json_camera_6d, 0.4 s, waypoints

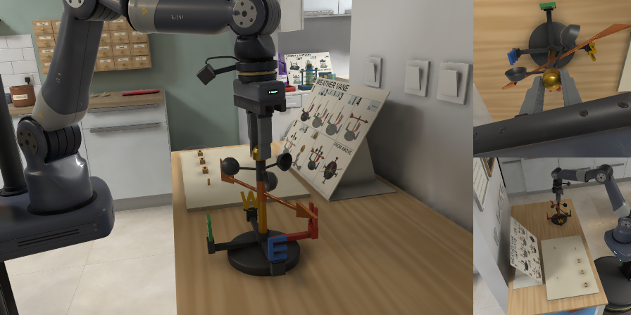R 42 -14 655, 6 95 30, -38 -26 89, 26. Base. Camera 399, -5 -95 -30
{"arm": {"position": [0.042, -0.014, 0.655], "rotation": [-0.925, 0.167, -0.342, -0.376, -0.257, 0.890], "gripper": 0.026}, "base": [0.000, 0.000, 0.000]}

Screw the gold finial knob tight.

{"arm": {"position": [0.042, -0.014, 0.655], "rotation": [-0.928, 0.167, -0.332, -0.366, -0.259, 0.894], "gripper": 0.040}, "base": [-0.001, 0.000, 0.000]}
